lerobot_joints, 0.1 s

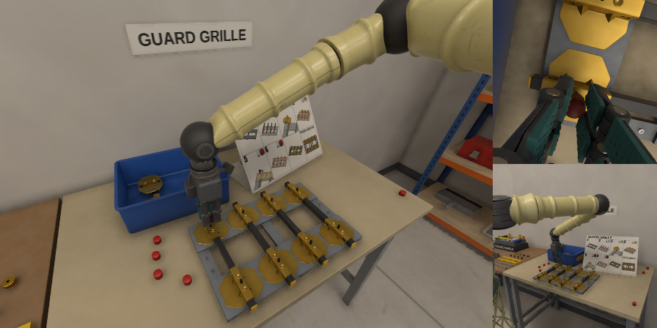R joints 97 69 56 112 82 64 -5, 619 -423 81, 0 0 -100, -76 65 0, 16. Torso joints 753. Base. Camera 374 -73 555, 30 -75 -58, -92 -38 1
{"j1.pos": 97.2, "j2.pos": 68.9, "j3.pos": 56.3, "j4.pos": 112.0, "j5.pos": 81.9, "j6.pos": 64.1, "j7.pos": -5.2, "grip.pos": 14, "t1.pos": 753.0, "forward.pos": 0.0, "left.pos": 0.0, "turn_left.pos": 0.0}

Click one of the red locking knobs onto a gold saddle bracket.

{"j1.pos": 96.9, "j2.pos": 68.7, "j3.pos": 56.1, "j4.pos": 111.9, "j5.pos": 81.6, "j6.pos": 63.6, "j7.pos": -5.1, "grip.pos": 0, "t1.pos": 753.0, "forward.pos": -0.1, "left.pos": 0.0, "turn_left.pos": 0.0}
